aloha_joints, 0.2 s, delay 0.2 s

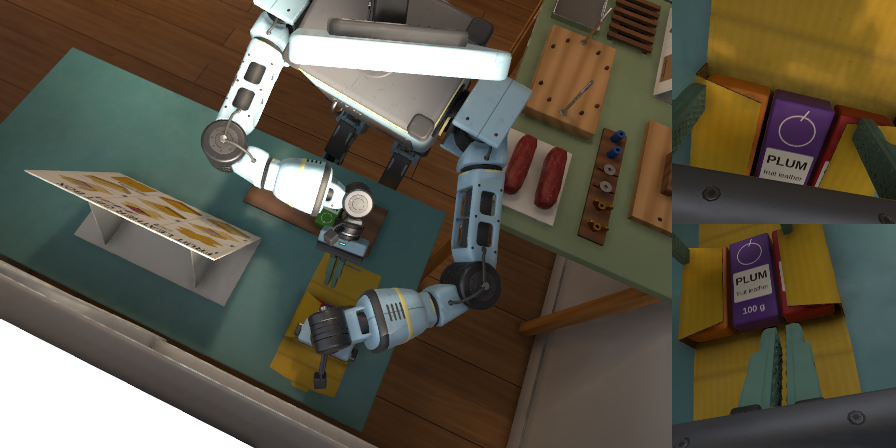R joints 109 -5 -100 103 -153 90 104, 471 147 63, 74 20 -64, 19 -98 -9, 6. L joints 102 31 -69 79 -110 98 53, 603 217 41, 1 3 -100, 17 -98 -3, 110. Torso joints 354. Base. Camera 730 220 1069, -36 -13 -93, -54 84 9
[1.784, 0.547, -1.211, 1.376, -1.913, 1.708, 0.931, 1.00, 1.910, -0.096, -1.743, 1.792, -2.665, 1.567, 1.818, 0.05, 0.354, 0.000, 0.000, 0.000]

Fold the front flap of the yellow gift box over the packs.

[1.774, 0.547, -1.216, 1.368, -1.919, 1.693, 0.924, 1.00, 1.979, -0.282, -1.967, 1.897, -2.656, 1.759, 2.096, 0.00, 0.353, 0.000, 0.000, 0.000]
